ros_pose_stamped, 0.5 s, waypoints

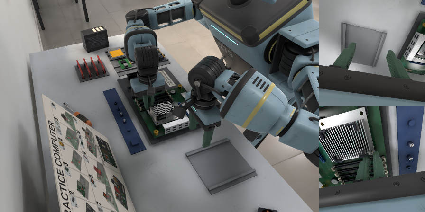R 485 21 67, 0 -1 -100, 100 0 0, 8. L 432 292 153, 1 0 -100, 1 -100 0, 67. Base. Camera 739 734 732, -29 -69 -66, -92 40 -2
right_pose: {position: {x: 0.4853, y: 0.0213, z: 0.0668}, orientation: {x: 0.706, y: 0.709, z: -0.002, w: 0.003}}
right_gripper: {position: 0.0082}
left_pose: {position: {x: 0.4323, y: 0.2925, z: 0.1533}, orientation: {x: 1.000, y: 0.003, z: 0.003, w: 0.000}}
left_gripper: {position: 0.0666}
base: {forward: 0.0000, left: 0.0000, turn_left: 0.000}

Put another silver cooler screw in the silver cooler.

right_pose: {position: {x: 0.4861, y: 0.0219, z: 0.0637}, orientation: {x: 0.706, y: 0.709, z: -0.001, w: 0.001}}
right_gripper: {position: 0.0054}
left_pose: {position: {x: 0.4322, y: 0.2925, z: 0.1533}, orientation: {x: 1.000, y: 0.003, z: 0.003, w: 0.000}}
base: {forward: -0.0001, left: 0.0000, turn_left: 0.000}
